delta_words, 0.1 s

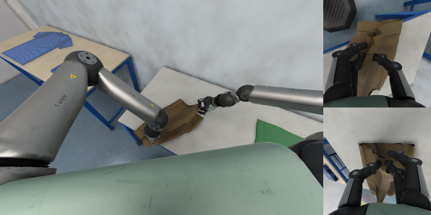R 262 638 409, -30 87 39, 53 49 -69, 0, tips 0 2 140, 23 31 146, 0 14 151, -23 31 147. L -74 668 225, -16 95 25, -62 -29 73, 0, tips 0 -7 138, 23 -31 147, 0 -20 150, -23 -31 147. Base. Head -8 58. Camera 1564, 0 85 53, 100 0 0

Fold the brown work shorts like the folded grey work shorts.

R right 6 down 16 near 8 tipaway 1 tipleft 1t500517488i500500501m500470486r500500500 L right 3 down 10 near 5 tipaway 1t500486489i500499500m500529488r500500500
